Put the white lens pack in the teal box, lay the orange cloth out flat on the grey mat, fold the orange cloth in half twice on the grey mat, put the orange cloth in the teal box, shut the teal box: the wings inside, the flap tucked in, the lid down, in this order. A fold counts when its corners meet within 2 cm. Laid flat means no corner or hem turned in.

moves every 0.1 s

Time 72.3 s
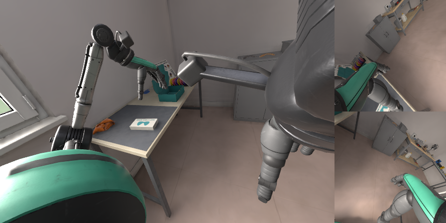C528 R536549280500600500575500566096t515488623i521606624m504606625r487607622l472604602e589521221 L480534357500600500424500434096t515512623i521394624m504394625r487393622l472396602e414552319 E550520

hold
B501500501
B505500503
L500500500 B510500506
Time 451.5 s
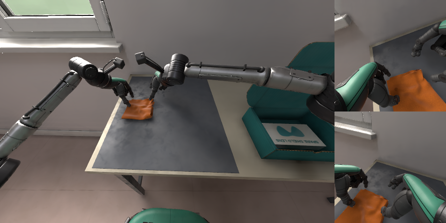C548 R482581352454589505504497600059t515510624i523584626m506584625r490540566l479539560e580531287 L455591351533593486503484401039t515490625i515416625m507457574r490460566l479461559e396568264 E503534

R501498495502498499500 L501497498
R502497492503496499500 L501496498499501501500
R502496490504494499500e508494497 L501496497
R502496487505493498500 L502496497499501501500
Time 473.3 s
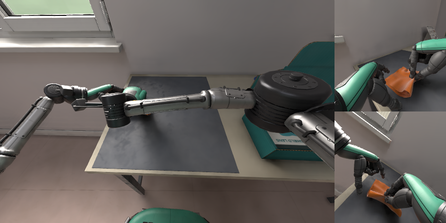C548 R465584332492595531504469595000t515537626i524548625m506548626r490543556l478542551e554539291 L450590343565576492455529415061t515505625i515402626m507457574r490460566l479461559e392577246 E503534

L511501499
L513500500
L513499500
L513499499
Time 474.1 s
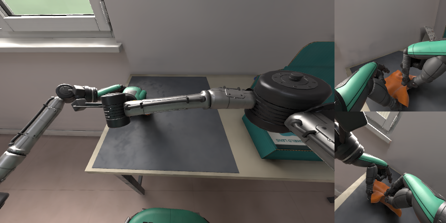C548 R465584332492595531504469595000t515537626i524548625m506548626r490543556l478542551e554539291 L459589342565575491455529416061t515505625i515402626m507457574r490460566l479461559e394579248 E503534

L503495506
L502494505
L501496504
L501497502
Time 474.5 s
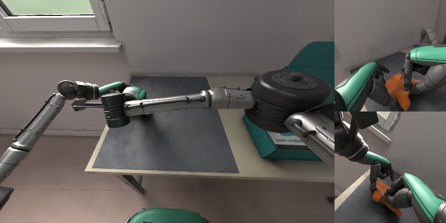C548 R465584332492595531504469595000t515537626i524548625m506548626r490543556l478542551e554539291 L460587345565575491455529416061t515505625i515402626m507457574r490460566l479461559e395578251 E503534

hold
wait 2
Rt500510497i499498499m500498498l500500501
Rt500495500i502513503m501514501r500499502
Rt500478499i501530502m501528500r500498507l501499504
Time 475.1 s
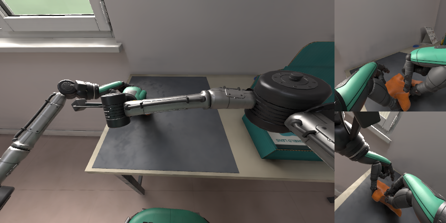C548 R465584332492595531504469595000t515537625i524549625m506550626r490543557l478542552e554539291 L461587345565575491455529416061t515505625i515402626m507457574r490460566l479461559e395578251 E503534

Rt500472499i500531501m500532500r500498505l501498505
Ri500523499m500521499
Ri499513498m500512499r500500502
Rr500500502l500500502
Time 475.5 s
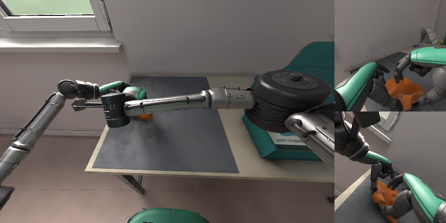C548 R465584332492595531504469595055t515511625i525581627m506581626r490541562l479540556e554539291 L461587345565575491455529416061t515505625i515402626m507457574r490460566l479461559e395578251 E503534

Rt500499500i499503499r500500502
Rr500500502l500500502
Rr500500502
Rr500500502
Rl500499501
R500500500501500500500
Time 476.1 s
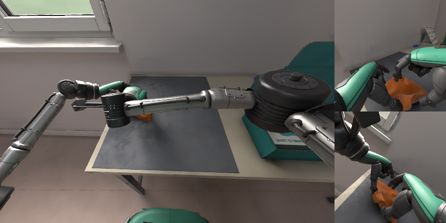C548 R465584332492595531504469595059t515510625i524584626m506584625r490541566l478540559e554539291 L461587345565575491455529416061t515505625i515402626m507457574r490460566l479461559e395578251 E503534

R500500499502500500500
R500500497503500500500 L500500499
R500500496505500500500 L499500499
R501501495507500499500
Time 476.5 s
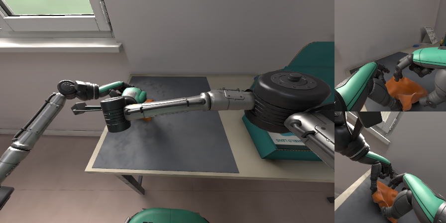C548 R465584332492593536504464593059t515510625i524584626m506584625r490541566l478539559e554539290 L460587345565575491455529416061t515505625i515402626m507457574r490460566l479461559e395578251 E503534

R501501494508500499500e497497500 L499499500
R501502494509500500500 L499499500
R501504493509500500500 L499499500
R501507493508500499500 L499500500
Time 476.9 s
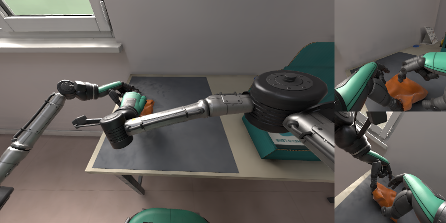C548 R466585330493588548503453588059t515510625i524584626m506584625r490541566l478539559e553539291 L460587345565575491455529416061t515505625i515402626m507457574r490460566l479461559e395578251 E503534

R501509494507500499500 L498499500
R501508495506500500500 L498499500
R500506496504500500500
R500504498503500500500 L499500500
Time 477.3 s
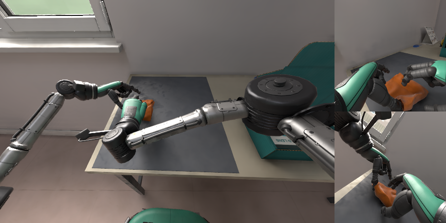C548 R466588328493583555503445583059t515510625i524584626m506584625r490541566l478539559e551541290 L459587345565575491455529416061t515505625i515402626m507457574r490460566l479461559e395578251 E503534

hold
hold
hold
R499500500
R497500500e498505499
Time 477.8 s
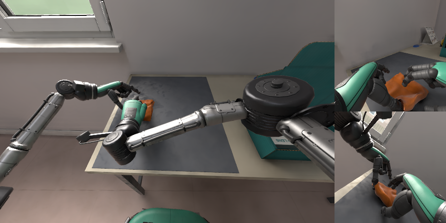C548 R466589328493582556503444583059t515510625i524584626m506584625r490541566l478539559e551542290 L459587345565575491455529416061t515505625i515402626m507457574r490460566l479461559e395578251 E503534

R495500500
R493500500e494510498
R492499502500501499500
R492499503e493510498 L500499500
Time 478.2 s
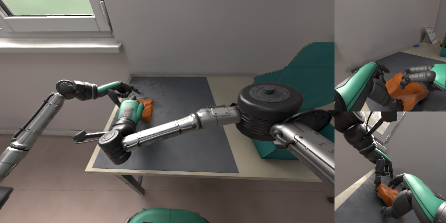C548 R463589328494583556503444583059t515510625i524584626m506584625r490541566l478539559e548545289 L459587345565575491455529416061t515505625i515402626m507457574r490460566l479461559e395578251 E503534

R493499503
R495499503499500500500e496509498
R496499504
R497500504500500500500e499509497
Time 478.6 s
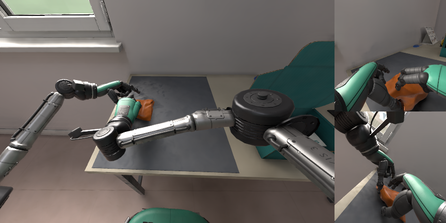C548 R461588330495583555503445583059t515510625i524584626m506584625r490541566l478539559e547548289 L459587345565575491455529416061t515505625i515402626m507457574r490460566l479461559e395578251 E503534

R498499505
R499499506e500508498
R500500507
R500500508e501509498
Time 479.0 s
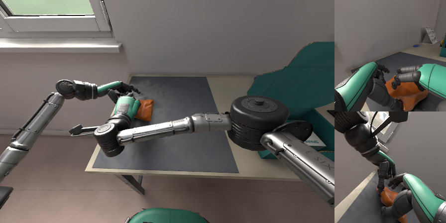C548 R460589332495583555503445583059t515510625i524584626m506584625r490541566l478539559e547552288 L459587345565575491455529416061t515505625i515402626m507457574r490460566l479461559e395578251 E503534

R501498508501500500500
R502498506501500500500e502508498
R501497506502500500500
R501497506502500500500e501507498
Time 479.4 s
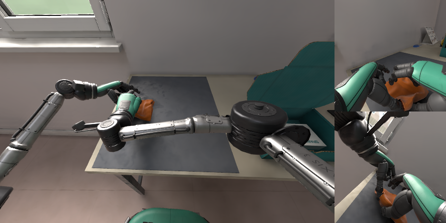C548 R460588335495582556503444583059t515510625i524584626m506584625r490541566l478539559e547555287 L459587345565575491455529416061t515505625i515402626m507457574r490460566l479461559e395578251 E503534

R501495505502500500500
R502495504503500500500e502507498
R502495503503500500500
R502497501502500500500e502507497
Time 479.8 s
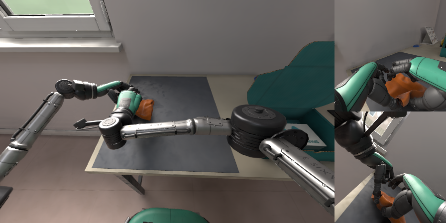C548 R461586337495580559503441581059t515510625i524584626m506584625r490541566l478539559e548557286 L459587345565575491455529416061t515505625i515402626m507457574r490460566l479461559e395578251 E503534

R501496501502500500500
R501497500502500500500e501507497
R501498500
hold
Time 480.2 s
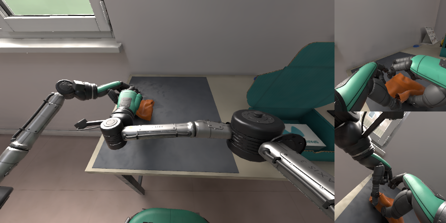C548 R461585338495579561503439579059t515510625i524584626m506584625r490541566l478539559e549560285 L459587345565575491455529416061t515505625i515402626m507457574r490460566l479461559e395578251 E503534

hold
hold
R500501498499501500500t500505500i500495500m500495500 L497498499
R500502497497501500500 L494497498
R500503498494502500500m500495500 L490495497
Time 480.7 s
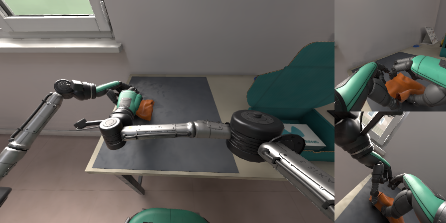C548 R461585337496580560504441580052t515513625i524580626m506580626r490541566l478539559e548560285 L458587344565576491455529416061t515505625i515402626m507457574r490460566l479461559e394578250 E503534

R500502500492503500500t500504500i500495500m500495500 L487492497
R501502501489503500500t500504500i500495500m500495500 L484489496500499502500
R501502502488503501500t500504500i500494500m500495500 L482488495500497504500
R501501501487503502500t500504500i500494500m500495500e495493502 L482486495500496505500e485485492
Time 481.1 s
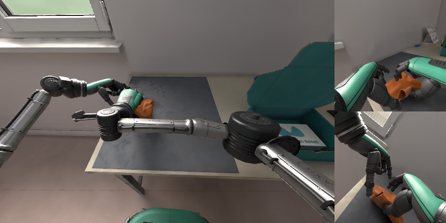C548 R462587337498588547508454588042t515517625i524574626m506574626r490541566l478539559e546561284 L451583343563577493456528415061t515505625i515402626m507457574r490460566l479461559e390574247 E503534

R501501501487504501500t500504500i500494500m500494500e496487505 L482485496501496505500
R501501502487504501500t500504500i500494500m500495500e495485505 L483485496501495505500
R501502502488504502500t500505500i500494500m500494500e496486505 L485485496501495506500
R500500501489503502500t500505500i500494500m500494500e497485504 L486483496501495506500
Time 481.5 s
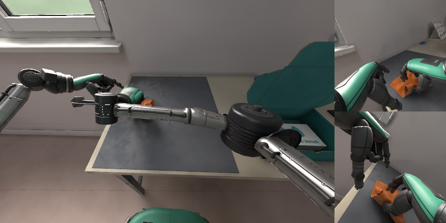C548 R462588337498596529514471595031t515522625i524567626m506568626r490541566l478539559e545555286 L443576341557582499460526412061t515505625i515402626m507457574r490460566l479461559e385568244 E503534

R500500500490502501500t500505500i500494500m500494500e497486504 L486483495500495506500
R500499500493502501500t500505500i500494500m500494500e499488503 L485483494501495506500
R501500499496502501500t500505500i500494500m500494500 L485485493502495506500
Rt500506500i500493500m500494500e500493502 L487484492503495507500
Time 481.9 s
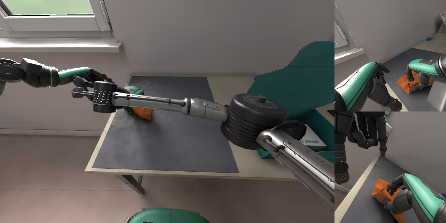C548 R462588337497598519518482597017t515528625i524560626m506560626r490541566l478539559e544550288 L436569339549587505465524409061t515505625i515402626m507457574r490460566l479461559e380561239 E503534

R500500498t500506500i500493500m500494500 L489484491503495507500
R500499498t500506500i500493500m500494500 L489484490502495507500
R500500498t500506500i500493499m500494500 L489484490502495507500
R500500498t500506499i500493498m500494499 L489483489503494507500
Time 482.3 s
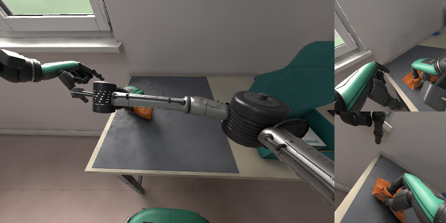C548 R462588336497598518518483597003t515534625i524552626m506553626r490541566l478539559e544549288 L431562335539591512470524408061t515505625i515402626m507457574r490460566l479461559e377556234 E503534

R500500498t500506499m500494499 L490483488503494506500
Rt500507499 L492486488502496506500
R500500498t500505499i498498500m499497499e500496501 L493488490501497505500
R500500498t500511497i497496499m499495497r500500498l501500499 L495491492501497504500
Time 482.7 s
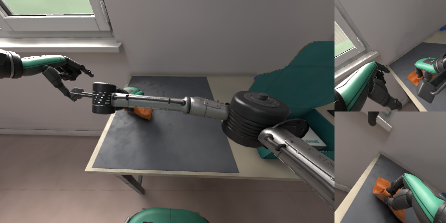C548 R462588335497598518518483597000t515535625i525550626m507551627r490541566l478539559e544548288 L427556331530594518475526407061t515505625i515402626m507457574r490460566l479461559e377557231 E503534

R500500498t501515495i497493497m499492496r500500497l501500497 L497494494501498503500
R501500498t501516495i498492497
Rr500500497l501500497 L500499499
R500500498r500500497l501500498
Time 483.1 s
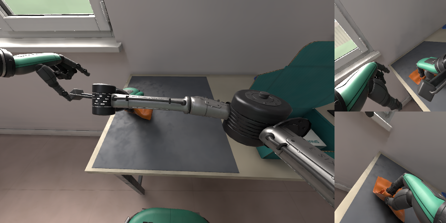C548 R462589335497598518518483597000t515535625i525549625m507551626r490540563l479539557e544548288 L426555329527594519476526406061t515505625i515402626m507457574r490460566l479461559e377558230 E503534

R499501498l501500498
R499501498r500500497l500500498
Rl500500498
Rr500501497l500500498
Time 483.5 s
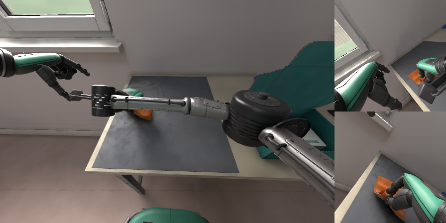C548 R462589334497598518518482597000t515535625i525549625m507551627r490540559l479539554e544548288 L426555329527594519476526406061t515505625i515402626m507457574r490460566l479461559e377558230 E503534

Rl500501498
Rr500501498
hold
Rr500501499l500501499
hold
Rr499501499
Rr499501499l500501499
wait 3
R500497500500499500500
